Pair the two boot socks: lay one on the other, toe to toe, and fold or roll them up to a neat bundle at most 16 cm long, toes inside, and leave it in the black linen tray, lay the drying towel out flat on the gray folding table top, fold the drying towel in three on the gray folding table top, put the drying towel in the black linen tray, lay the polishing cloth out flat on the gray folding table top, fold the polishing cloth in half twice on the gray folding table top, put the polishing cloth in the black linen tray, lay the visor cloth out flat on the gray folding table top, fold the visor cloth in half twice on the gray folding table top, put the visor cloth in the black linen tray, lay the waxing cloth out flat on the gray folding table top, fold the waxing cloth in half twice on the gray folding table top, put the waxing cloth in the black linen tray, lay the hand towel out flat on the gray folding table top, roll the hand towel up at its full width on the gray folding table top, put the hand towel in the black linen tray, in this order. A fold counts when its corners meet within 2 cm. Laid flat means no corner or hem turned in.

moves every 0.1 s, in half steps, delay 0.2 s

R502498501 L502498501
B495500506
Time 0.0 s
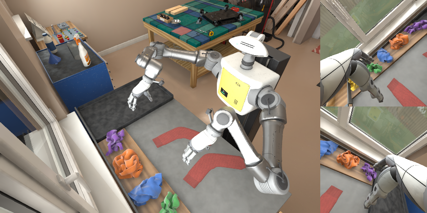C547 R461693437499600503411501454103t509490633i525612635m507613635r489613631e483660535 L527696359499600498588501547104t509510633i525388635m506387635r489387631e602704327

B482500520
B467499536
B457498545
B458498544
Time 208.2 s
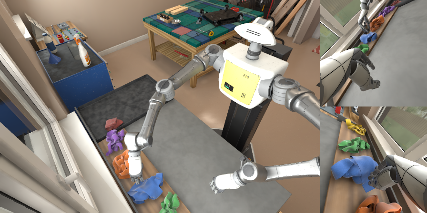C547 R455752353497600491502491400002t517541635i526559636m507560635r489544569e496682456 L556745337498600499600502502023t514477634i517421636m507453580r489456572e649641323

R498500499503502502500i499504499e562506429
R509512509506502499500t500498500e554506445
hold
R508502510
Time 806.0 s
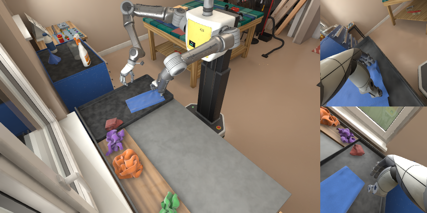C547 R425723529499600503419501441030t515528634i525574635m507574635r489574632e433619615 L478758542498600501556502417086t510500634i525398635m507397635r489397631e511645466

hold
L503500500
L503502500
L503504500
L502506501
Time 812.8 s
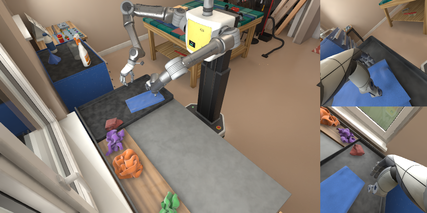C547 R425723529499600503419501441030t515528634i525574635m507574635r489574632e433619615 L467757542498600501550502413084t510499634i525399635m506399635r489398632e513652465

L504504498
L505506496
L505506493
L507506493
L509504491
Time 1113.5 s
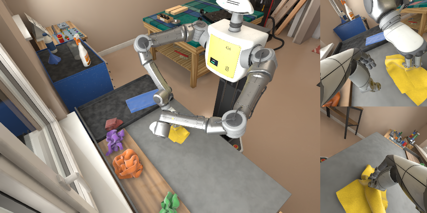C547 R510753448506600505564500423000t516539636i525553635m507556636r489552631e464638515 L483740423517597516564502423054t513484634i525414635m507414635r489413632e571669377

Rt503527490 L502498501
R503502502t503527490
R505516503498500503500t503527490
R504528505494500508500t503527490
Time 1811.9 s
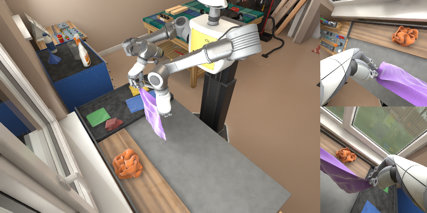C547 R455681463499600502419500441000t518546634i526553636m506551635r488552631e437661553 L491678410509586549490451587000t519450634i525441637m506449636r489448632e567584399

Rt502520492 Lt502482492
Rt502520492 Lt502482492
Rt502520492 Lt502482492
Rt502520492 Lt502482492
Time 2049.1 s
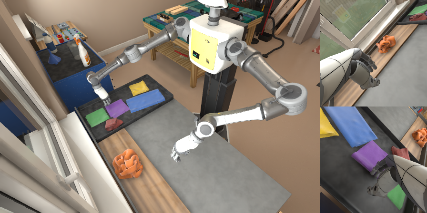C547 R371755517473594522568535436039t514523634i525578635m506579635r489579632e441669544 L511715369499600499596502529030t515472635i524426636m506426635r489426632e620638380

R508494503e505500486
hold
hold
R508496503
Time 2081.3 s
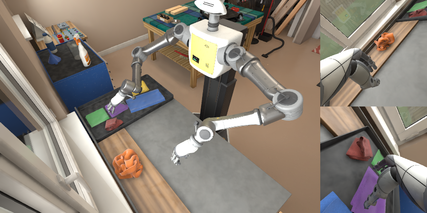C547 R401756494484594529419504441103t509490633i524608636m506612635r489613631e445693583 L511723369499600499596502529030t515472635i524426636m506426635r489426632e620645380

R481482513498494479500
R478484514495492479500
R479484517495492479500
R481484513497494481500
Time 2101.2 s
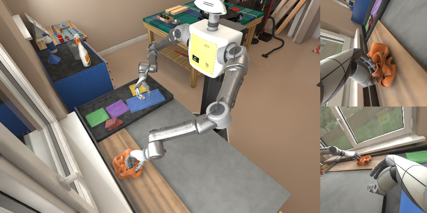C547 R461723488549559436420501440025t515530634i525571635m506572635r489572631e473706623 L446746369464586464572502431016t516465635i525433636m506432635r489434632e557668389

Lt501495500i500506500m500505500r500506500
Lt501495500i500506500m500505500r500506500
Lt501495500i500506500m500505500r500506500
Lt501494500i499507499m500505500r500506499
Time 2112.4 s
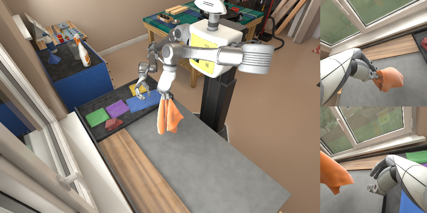C547 R461723488549559436420501440025t515530634i525571635m506572635r489572631e473706623 L495665427513597521546476586000t517457636i527446636m506444636r489449631e578597392

Lt504471488
Lt504471488
Lt504471488
Lt504471488
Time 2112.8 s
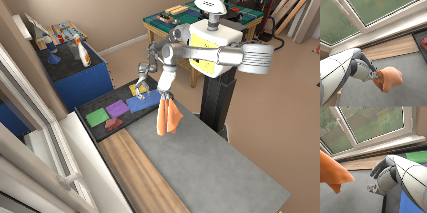C547 R461723488549559436420501440025t515530634i525571635m506572635r489572631e473706623 L495665427513597521546476586000t517457636i527446636m506444636r489449631e578597392

Lt504471488
Lt504471488
Lt504471488
Lt504471488
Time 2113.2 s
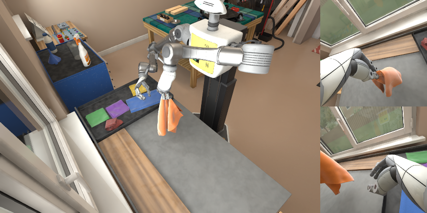C547 R461723488549559436420501440025t515530634i525571635m506572635r489572631e473706623 L495665427513597521546476586000t517457636i527446636m506444636r489449631e578597392

Lt504471488
Lt504471488
Lt504471488
Lt504471488
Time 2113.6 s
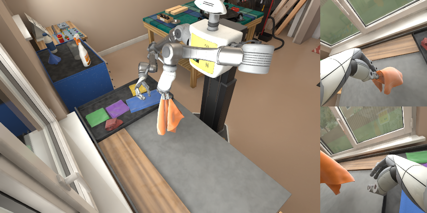C547 R461723488549559436420501440025t515530634i525571635m506572635r489572631e473706623 L495665427513597521546476586000t517457636i527446636m506444636r489449631e578597392

Lt504471488
Lt504471488
Lt504471488
Lt504471488
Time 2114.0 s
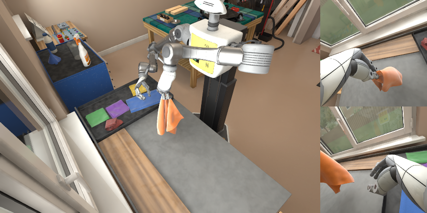C547 R461723488549559436420501440025t515530634i525571635m506572635r489572631e473706623 L495665427513597521546476586000t517457636i527446636m506444636r489449631e578597392

Lt504471488
Lt504471488
Lt504471488
Lt504471488
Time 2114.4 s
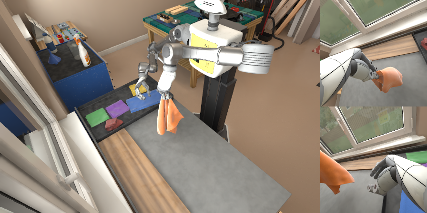C547 R461723488549559436420501440025t515530634i525571635m506572635r489572631e473706623 L495665427513597521546476586000t517457636i527446636m506444636r489449631e578597392

Lt504471488
Lt504471488
Lt504471488
Lt504471488
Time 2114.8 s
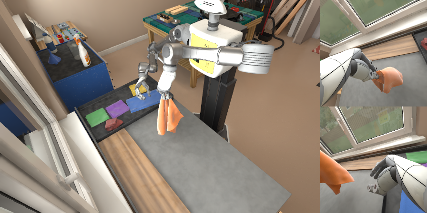C547 R461723488549559436420501440025t515530634i525571635m506572635r489572631e473706623 L495665427513597521546476586000t517457636i527446636m506444636r489449631e578597392

Lt504471488
Lt504471488
Lt504471488
Lt504471488
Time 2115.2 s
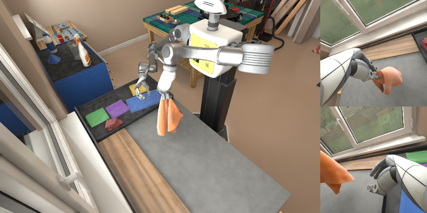C547 R461723488549559436420501440025t515530634i525571635m506572635r489572631e473706623 L495665427513597521546476586000t517457636i527446636m506444636r489449631e578597392

Lt504471488
Lt504471488
Lt504471488
Lt504471488
Lt504471488
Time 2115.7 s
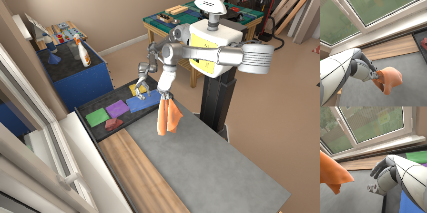C547 R461723488549559436420501440025t515530634i525571635m506572635r489572631e473706623 L495665427513597521546476586000t517457636i527446636m506444636r489449631e578597392

Lt504471488
Lt504471488
Lt504471488
Lt504471488
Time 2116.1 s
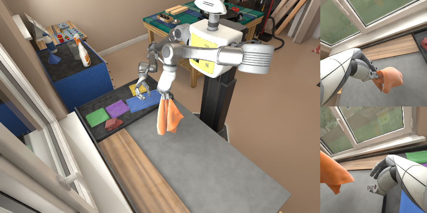C547 R461723488549559436420501440025t515530634i525571635m506572635r489572631e473706623 L495665427513597521546476586000t517457636i527446636m506444636r489449631e578597392

Lt504471488
Lt504471488
Lt504471488
Lt504471488
L503498500t504471488
R510498497498502499500 L499498494500496500500t504471488
R519496494498506499500 L495498487500490500500t504471488
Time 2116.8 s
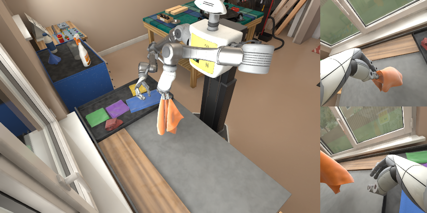C547 R461723488549559436420501440025t515530634i525571635m506572635r489572631e473706623 L495665427513597521546476586000t517457636i527446636m506444636r489449631e578597392

R530492489496508499500 L492500477502484501500t504471488
R539488486494512498500 L486500471503480500500t504471488
R544488482494514498500 L486498468503478500500t504471488
R543490481495514497500 L485496470500478500500t504471488
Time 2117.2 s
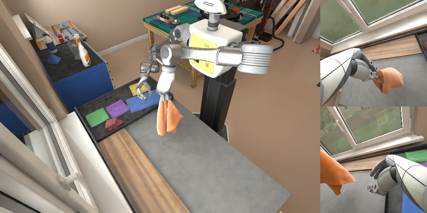C547 R464722487547557433418501443025t515530634i525571635m506572635r489572631e477712622 L493665424511597522540475588000t517457636i527446636m506444636r489449631e578597392

R541490480495514497500e548554463 L486496471500478500500t504471488
R541488480494512498500 L487498474502478501500t504471488
R540490477494512498500 L487498476502478501500t504471488
R540488474494514498500 L489498478501478498500t504471488
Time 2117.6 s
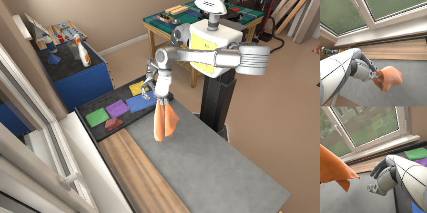C547 R472720483541554426412500452025t515530634i525571635m506572635r489572631e489724615 L490665417508596525525474593000t517457636i527446636m506444636r489449631e576598393

R540488474494514498500 L491498481501476498500t504471488
R538488473495514497500 L493498485502476501500t504471488
R535488471495512497500 L496498488502478501500t504471488
R533488470494512498500 L499500492500478500500t504471488
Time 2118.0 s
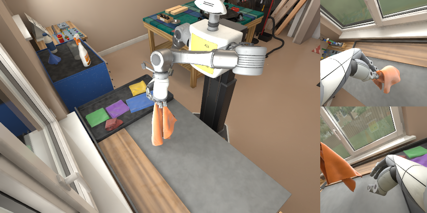C547 R480718477534550420408500461025t515530634i525571635m506572635r489572631e502735605 L487665412504596528509472596000t517457636i527446636m506444636r489449631e573598393

R532490469494514498500 L499500494500482500500t504471488
R532490469494516498500 L500498500500488500500t504471488
R531490466494518498500e556518441 Lt504471488
R532492464494518498500e537512450 L503496502500498500500t504471488
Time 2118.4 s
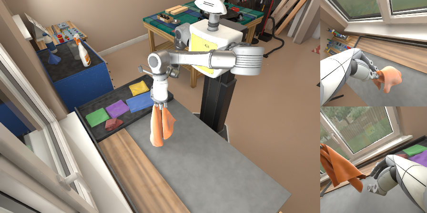C547 R486715470527546415405500470025t515530634i525571635m506572635r489572631e516742593 L486665410499596529494471596000t517457636i527446636m506444636r489449631e571598394

R534492462493518500500e529508452 Lt504471488
R534490462493518500500e526506452 Lt504471488e495496504
R534488462493518500500e521504449 L500498503t504471488
R532488461494518498500e516502450 Lt504471488
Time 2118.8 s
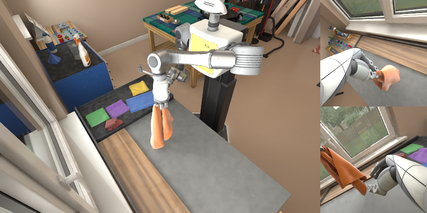C547 R492713462515542411401500483025t515530634i525571635m506572635r489572631e527745582 L486665409499596529492471595000t517457636i527446636m506444636r489449631e571598394

R532488461496518499500e510500448 L500498503t504471488
R532486461494516501500e505498447 Lt504471488
R526490470496514499500e500500454 Lt504471488
R520492478496510499500e498498464 Lt504471488
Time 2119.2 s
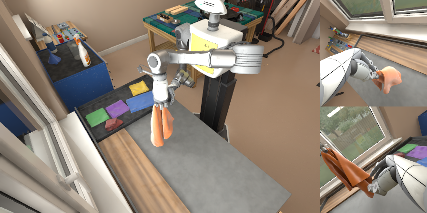C547 R499711454503539408400500497025t515530634i525571635m506572635r489572631e531746571 L486665409499596529492471595000t517457636i527446636m506444636r489449631e571597394

R511494488497506500500 Lt504471488
Lt504471488
R500498503 Lt504471488
Lt504471488
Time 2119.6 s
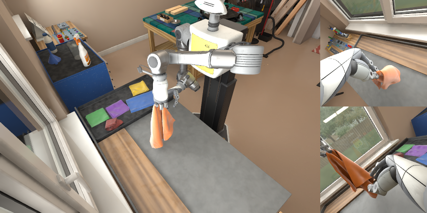C547 R503709448495536407400500506025t515530634i525571635m506572635r489572631e532746564 L486665409499596529492471595000t517457636i527446636m506444636r489449631e571597394

Lt504471488
Lt504471488
Lt504471488
Lt504471488
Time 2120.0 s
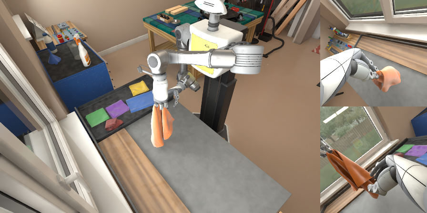C547 R503709448495536407400500506025t515530634i525571635m506572635r489572631e532746564 L486665409499596529492471595000t517457636i527446636m506444636r489449631e571597394

Lt504471488
Lt504471488
Lt504471488
Lt504471488
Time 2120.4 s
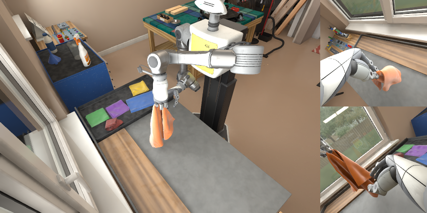C547 R503709448495536407400500506025t515530634i525571635m506572635r489572631e532746564 L486665409499596529492471595000t517457636i527446636m506444636r489449631e571597394

Lt504471488
Lt504471488
Lt504471488
Lt504471488
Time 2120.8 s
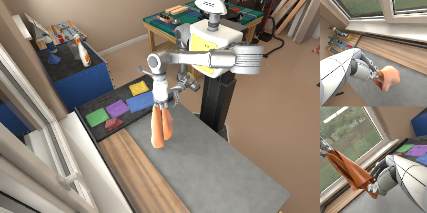C547 R503709448495536407400500506025t515530634i525571635m506572635r489572631e532746564 L486665409499596529492471595000t517457636i527446636m506444636r489449631e571597394

Lt504471488
Lt504471488
Lt504471488
Lt504471488
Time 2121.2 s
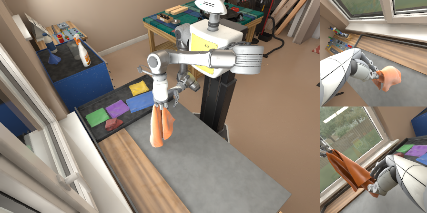C547 R503709448495536407400500506025t515530634i525571635m506572635r489572631e532746564 L486665409499596529492471595000t517457636i527446636m506444636r489449631e571597394

Lt504471488
Lt504471488
Lt504471488
R499498504 L499498504t504471488
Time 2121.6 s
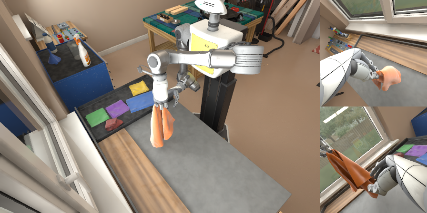C547 R503709448495536407400500506025t515530634i525571635m506572635r489572631e532746564 L486665409499596529492471595000t517457636i527446636m506444636r489449631e571597394

Lt504471488
L499498504t504471488
Lt504471488
Lt504471488
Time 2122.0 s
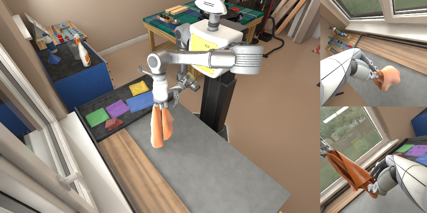C547 R502709448495536407400500506025t515530634i525571635m506572635r489572631e532746564 L486665410499596529492471595000t517457636i527446636m506444636r489449631e571598394

Lt504471488
Lt504471488
Lt504471488
Lt504471488
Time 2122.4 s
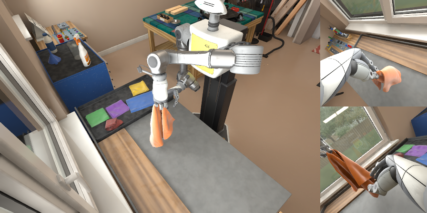C547 R502709448495536407400500506025t515530634i525571635m506572635r489572631e532746564 L486665410499596529492471595000t517457636i527446636m506444636r489449631e571598394

Lt504471488
Lt504471488
Lt504471488
Lt504471488
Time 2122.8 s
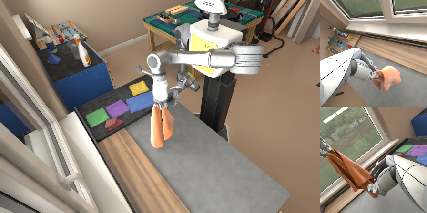C547 R502709448495536407400500506025t515530634i525571635m506572635r489572631e532746564 L486665410499596529492471595000t517457636i527446636m506444636r489449631e571598394

Lt504471488
Lt504471488
Lt504471488
Lt504471488
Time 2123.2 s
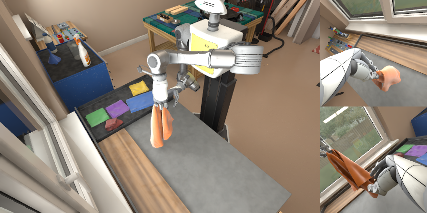C547 R502709448495536407400500506025t515530634i525571635m506572635r489572631e532746564 L486665410499596529492471595000t517457636i527446636m506444636r489449631e571598394

Lt504471488
Lt504471488
Lt504471488
Lt504471488
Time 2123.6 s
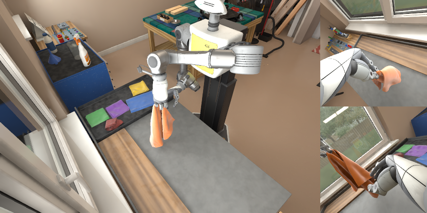C547 R502709448495536407400500506025t515530634i525571635m506572635r489572631e532746564 L486665410499596529492471595000t517457636i527446636m506444636r489449631e571598394

Lt504471488
Lt504471488
Lt504471488
Lt504471488
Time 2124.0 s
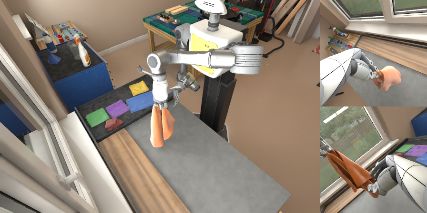C547 R502709448495536407400500506025t515530634i525571635m506572635r489572631e532746564 L486665410499596529492471595000t517457636i527446636m506444636r489449631e571598394

Lt504471488
Lt504471488
Lt504471488
Lt504471488
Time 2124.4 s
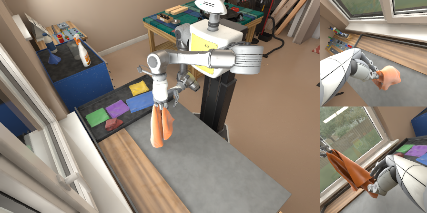C547 R502709448495536407400500506025t515530634i525571635m506572635r489572631e532746564 L486665410499596529492471595000t517457636i527446636m506444636r489449631e571598394

Lt504471488
Lt504471488
Lt504471488
Lt504471488
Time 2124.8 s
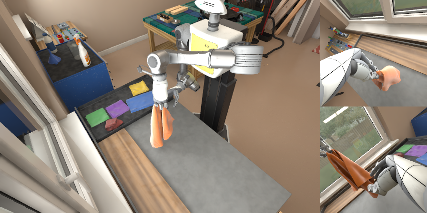C547 R502709448495536407400500506025t515530634i525571635m506572635r489572631e532746564 L486665410499596529492471595000t517457636i527446636m506444636r489449631e571598394

Lt504471488
Lt504471488
Lt504471488
Re484500499 Lt504471488
Re442498499 Lt504471488
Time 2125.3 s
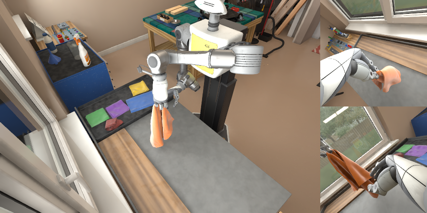C547 R502709448495536407400500506025t515530634i525571635m506572635r489572631e532746564 L486665410499596529492471595000t517457636i527446636m506444636r489449631e571598394

Re400492496 Lt504471488
Re379484491 Lt504471488
Re378476486 Lt504471488
Re380468479 Lt504471488
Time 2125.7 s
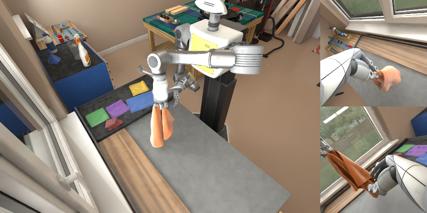C547 R503709448495536407400500506025t515530634i525571635m506572635r489572631e521745564 L486665410499596529492471595000t517457636i527446636m506444636r489449631e571598394

Re385460476 Lt504471488
Re391452470 Lt504471488
R502498501501500498500t500502500i500499500m500498500r500498500e406452466 Lt504471488
R505498496501502498500t500501500i500501500m500499500r500496500 Lt504471488
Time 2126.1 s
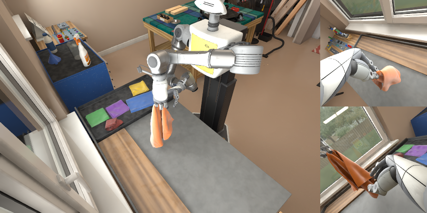C547 R502709448494535407400500506025t515530634i525571635m506572635r489572631e497739560 L486665410499596529492471595000t517457636i527446636m506444636r489449631e571598394

R510498492503506500500t501507498i500497499m500498499e497494469 Lt504471488
R518498485503510500500t500501500i500499500m500498500r500499500 Lt504471488
R520498482503514500500i500501500m500499500r499500500 Lt504471488
R520498478503516500500t500506499i500498500m500498500 Lt504471488
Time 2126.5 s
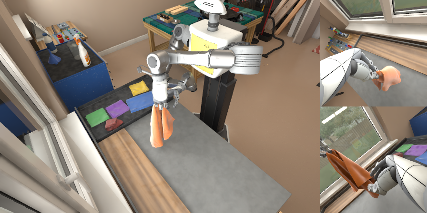C547 R503709447493536407400501508022t516532634i525571635m506570635r489569631e487733553 L485665410499596529492471595000t517457636i527446636m506444636r489449631e571598394

R519498479503514500500t501517495i499492498m500495498e536502452 L500498503t504471488
R518500478503514500500t500500501i500498500m500499500 Lt504471488
R517500480503514500500t499499500m500499500r501500500 Lt504471488
R519500479503516500500t498490503i501503502m500502501e529492452 Lt504471488
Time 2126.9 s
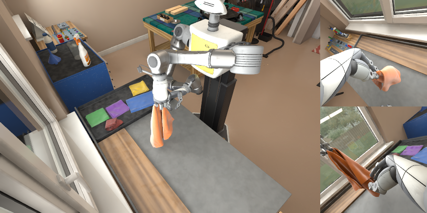C547 R507709443483538409402501519012t517539632i524568634m506567635r488569631e495734543 L486665410499596529492471595000t517457636i527446636m506444636r489449631e571598394

R519500479503516500500e520484448 Lt504471488
R517502475503516500500e512478445 Lt504471488
R515502471503514500500e509476445 Lt504471488
R511504471503514500500 Lt504471488
